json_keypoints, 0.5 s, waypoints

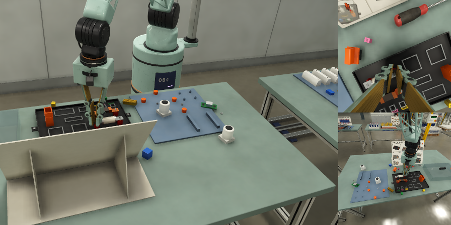R 627 -501 856, 0 0 -100, -51 -86 0, 12. Base. Camera 1671 -719 1617, -74 37 -56, 38 92 10
{"arm": {"points": [627.3, -501.2, 976.4, 635.3, -487.8, 856.4, 619.0, -514.9, 856.4]}, "base": [0.0, 0.0, 0.000]}

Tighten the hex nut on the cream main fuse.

{"arm": {"points": [620.0, -507.6, 976.0, 629.7, -503.8, 856.0, 610.5, -510.9, 856.0]}}
